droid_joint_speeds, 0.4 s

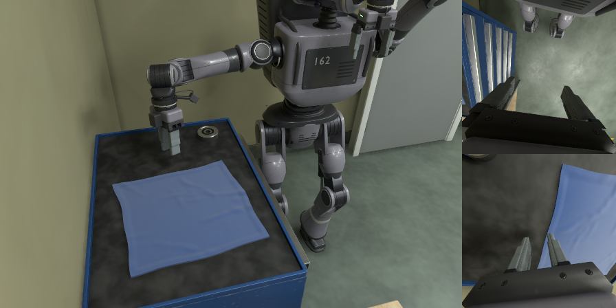R joints 33 83 -10 78 -99 103 -129, 379 -620 1029, 16 0 -99, 88 46 14, 35. L joints 141 5 -98 75 140 -100 71, 341 -7 1242, 0 0 -100, 0 100 0, 94. Torso joints 374. Camera 1252 -670 1620, -79 21 -58, 25 97 0

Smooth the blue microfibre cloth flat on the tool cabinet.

[1.27, -0.64, -0.66, -0.99, -0.93, 0.35, -0.04, 0.63, 0.00, 0.01, 0.00, 0.02, 0.00, 0.01, 0.01, 0.00, 0.003]
